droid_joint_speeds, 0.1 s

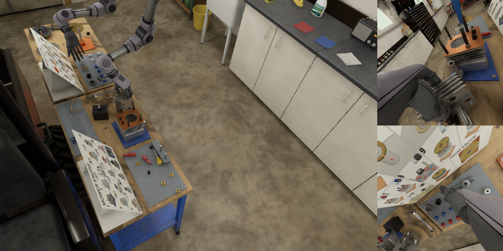R joints 1 5 99 46 -97 97, 411 -133 172, 0 97 -22, 0 -22 -97, 29, tips 55 104 75, 30 144 97, 5 153 102, -20 144 98, -44 122 85. L joints 4 -9 76 -42 -98 118, 372 306 97, 0 0 -100, 42 -91 1, 43, tips 15 -18 124, 23 -76 126, 5 -76 126, -11 -40 66, -27 -38 59. Torso joints 682. Base. Camera 926 1319 1256, -47 -40 -78, -72 68 9

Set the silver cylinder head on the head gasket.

[0.00, 0.00, 0.00, 0.00, 0.00, 0.00, 0.69, 0.000, 0.000, 0.000, 0.000, 0.000, 0.000, 0.000, 0.000, 0.000, 0.000, 0.000, 0.000, 0.000, 0.000, 0.000, 0.00, 0.00, 0.00, 0.00, 0.00, 0.00, 0.75, 0.023, -0.212, -0.076, -0.005, 0.079, -0.035, 0.000, 0.105, -0.046, -0.001, 0.002, -0.031, -0.002, 0.002, -0.031, 0.000, 0.000, 0.000, 0.00]
